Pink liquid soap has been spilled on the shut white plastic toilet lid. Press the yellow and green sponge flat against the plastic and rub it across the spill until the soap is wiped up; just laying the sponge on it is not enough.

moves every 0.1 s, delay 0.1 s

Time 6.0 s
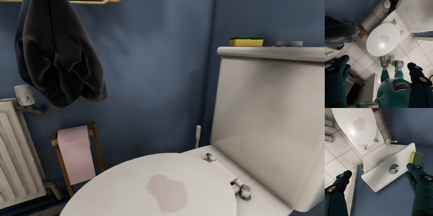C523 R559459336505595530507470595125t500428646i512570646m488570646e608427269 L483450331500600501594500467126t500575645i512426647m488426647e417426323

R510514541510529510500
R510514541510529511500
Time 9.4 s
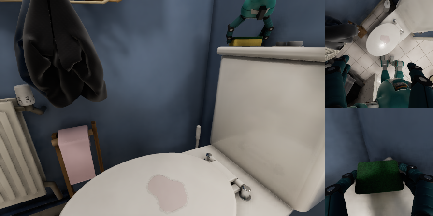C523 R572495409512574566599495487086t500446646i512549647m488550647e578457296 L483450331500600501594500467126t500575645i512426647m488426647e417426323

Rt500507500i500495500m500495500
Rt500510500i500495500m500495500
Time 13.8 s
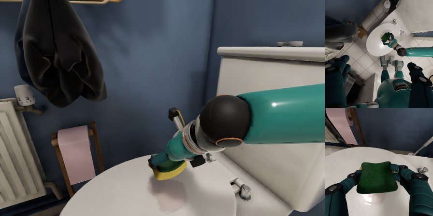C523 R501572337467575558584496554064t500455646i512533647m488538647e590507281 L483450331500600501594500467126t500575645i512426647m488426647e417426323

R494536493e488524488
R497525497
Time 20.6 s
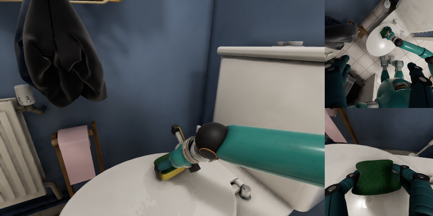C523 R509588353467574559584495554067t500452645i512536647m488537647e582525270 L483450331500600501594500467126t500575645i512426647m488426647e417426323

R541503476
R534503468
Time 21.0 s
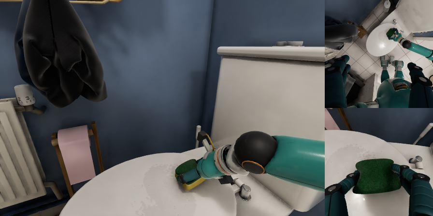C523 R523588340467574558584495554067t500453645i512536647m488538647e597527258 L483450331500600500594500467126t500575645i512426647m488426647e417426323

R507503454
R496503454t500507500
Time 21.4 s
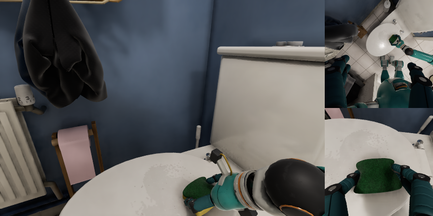C523 R523588324467574558584495554067t500454645i512537647m488539647e601530247 L483450331500600500594500467126t500575645i512426647m488426647e417426323

R468503466
R461502474
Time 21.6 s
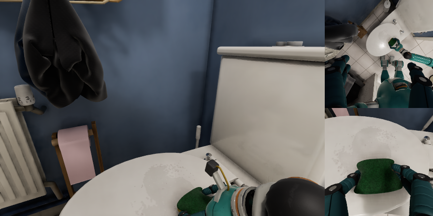C523 R518588316468574559584495554066t500455645i512537647m488539647e599534241 L483450331500600500594500467126t500575645i512426647m488426647e417426323

R456502482t500505500i500495500
R454502493t500504500m500494500
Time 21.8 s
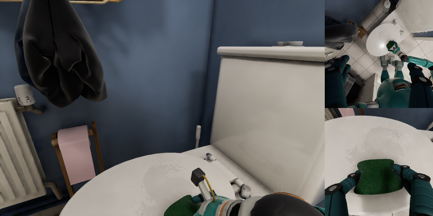C523 R509588312468574558584495554066t500455646i512536647m488539647e594539238 L483450331500600501594500467126t500575645i512426647m488426647e417426323

R454502503
R457502513
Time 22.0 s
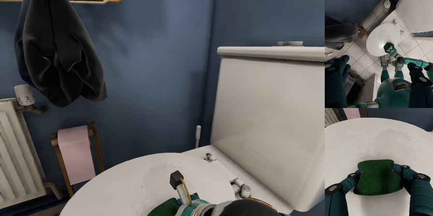C523 R500588311468574558584495553066t500455645i512537647m488539647e586542238 L483450331500600501594500467126t500575645i512426647m488426647e417426323

R460502522
R467502531
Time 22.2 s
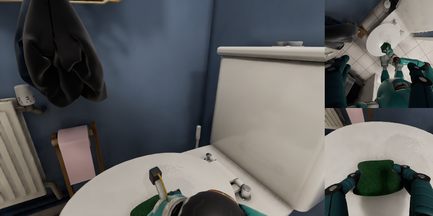C523 R491588314468575558584495554066t500455645i512537647m488540647e577544241 L483450331500600501594500467126t500575645i512426647m488426647e417426323

R474502537
R484502542
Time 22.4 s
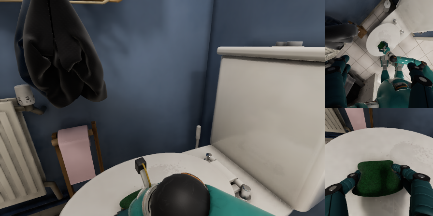C523 R484588321468575558584495554066t500455645i512537647m488539647e569544246 L483450331500600501594500467126t500575645i512426647m488426647e417426323

R492502545
R504502546
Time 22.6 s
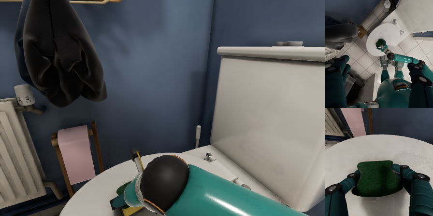C523 R481588330468575558584495554066t500454645i512536647m488538647e563542252 L483450331500600501594500467126t500575645i512426647m488426647e417426323

R514502545
R525502540
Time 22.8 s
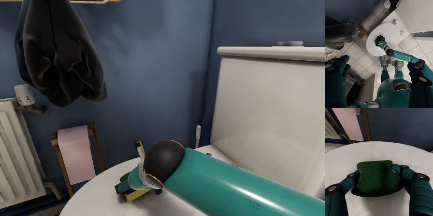C523 R483588342467575558584495554066t500453645i512536647m488537647e560537261 L483450331500600501594500467126t500575645i512426647m488426647e417426323

R533502534
R541502525
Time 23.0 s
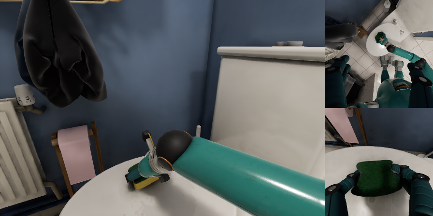C523 R487588347467575558584495554066t500453645i512536647m488537647e561536262 L483450331500600501594500467126t500575645i512426647m488426647e417426323

R546502515
R548502503
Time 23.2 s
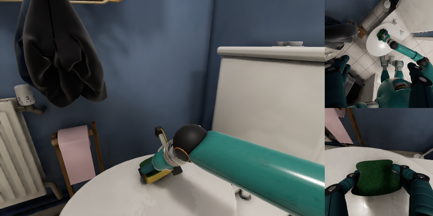C523 R496588352467574558584495554066t500453645i512536647m488537647e565534264 L483450331500600501594500467126t500575645i512426647m488426647e417426323

R547502493
R543503482
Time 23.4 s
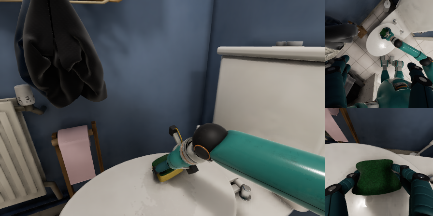C523 R505588352467574558584495554067t500453645i512536647m488537647e572534263 L483450331500600501594500467126t500575645i512426647m488426647e417426323

R539503474
R531503465
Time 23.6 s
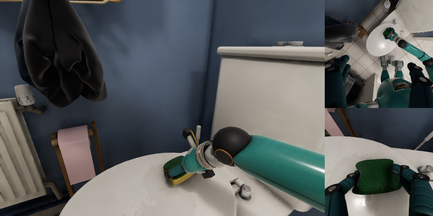C523 R514588348467574558584495554067t500453645i512536647m488537647e580535258 L483450331500600501594500467126t500575645i512426647m488426647e417426323

R522503459
R510503456
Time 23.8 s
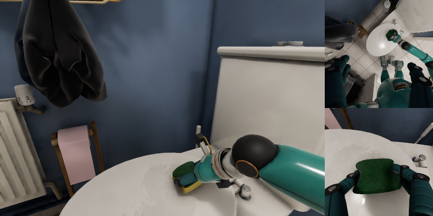C523 R520588340467574559584495554067t500453645i512536647m488538647e587536251 L483450331500600500594500467126t500575645i512426647m488426647e417426323

R500503455
R488503457
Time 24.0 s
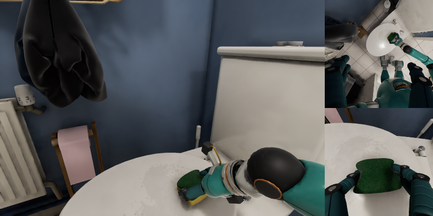C523 R521588331467574559584495554067t500453645i512536647m488538647e590538243 L483450331500600500594500467126t500575645i512426647m488426647e417426323

R477503461
R467503468
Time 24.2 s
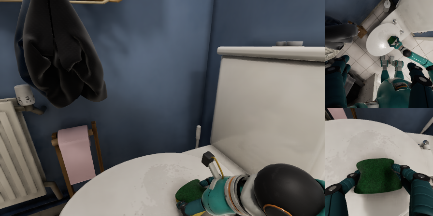C523 R518588322467574559584495553067t500454645i512537647m488539647e590541236 L483450331500600500594500467126t500575645i512426647m488426647e417426323

R460503477
R457503489
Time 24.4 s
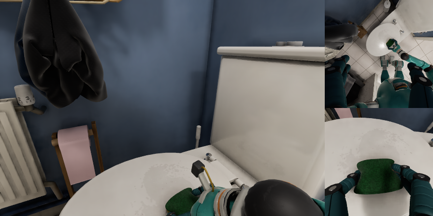C523 R511588316468574559584494553067t500454645i512537647m488540647e586544231 L483450331500600501594500467126t500575645i512426647m488426647e417426323

R455502500
R458502512
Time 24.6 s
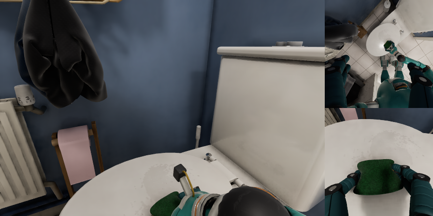C523 R502588315468574559584494553067t500454645i512537647m488540647e579547231 L483450331500600501594500467126t500575645i512426647m488426647e417426323

R464502523
R476502533
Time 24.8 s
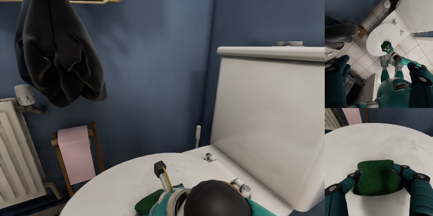C523 R493588318468574558584495553067t500454645i512537647m488540647e570548234 L483450331500600501594500467126t500575645i512426647m488426647e417426323

R488502539
R503502538
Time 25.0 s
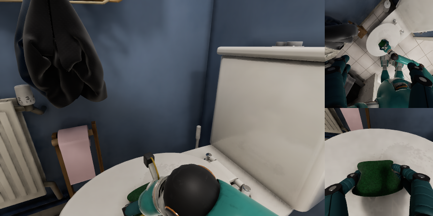C523 R489588326468575558584495554066t500454645i512536647m488539647e564547239 L483450331500600501594500467126t500575645i512426647m488426647e417426323

R516502534
R526502526
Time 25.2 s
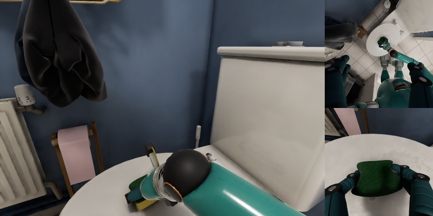C523 R490588333467575558584495554066t500453645i512536647m488538647e562545245 L483450331500600501594500467126t500575645i512426647m488426647e417426323

R531502515
R529502502
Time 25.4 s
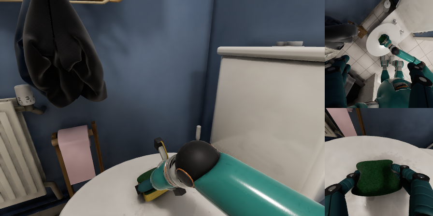C523 R495588338467574558584495554066t500453645i512536647m488537647e564543249 L483450331500600501594500467126t500575645i512426647m488426647e417426323

R525503493
R516503492
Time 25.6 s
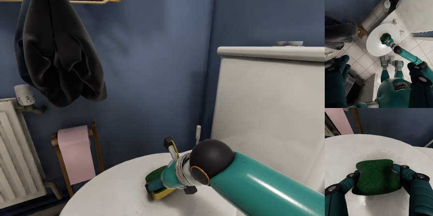C523 R501587338467574558584495554067t500453645i512536647m488537647e569543248 L483450331500600501594500467126t500575645i512426647m488426647e417426323

hold
hold
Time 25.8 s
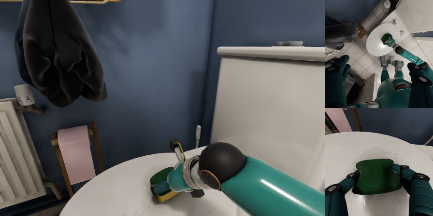C523 R503588336467574558584495554067t500453645i512536647m488537647e571544246 L483450331500600501594500467126t500575645i512426647m488426647e417426323

hold
hold
